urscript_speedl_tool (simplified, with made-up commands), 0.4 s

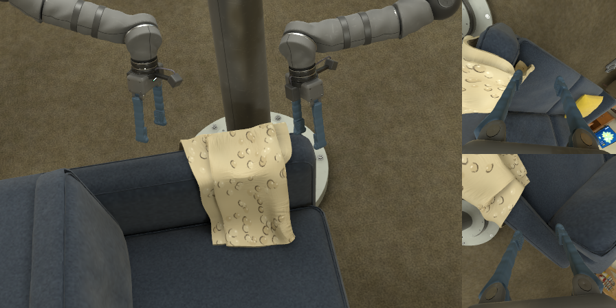R -321 1329 1107, -6 94 -35, -40 -34 -85, 74. L 72 1358 1078, 7 93 -35, 51 -33 -80, 74. Camera 2091, -7 79 60, 100 9 0

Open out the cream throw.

right: speedl(in_tool([0.032, -0.185, 0.060, -0.36, 0.24, -0.83]), a=5)
right: rq_move(119)
left: speedl(in_tool([0.024, -0.253, -0.005, -0.34, -0.35, 0.70]), a=5)
left: rq_move(119)
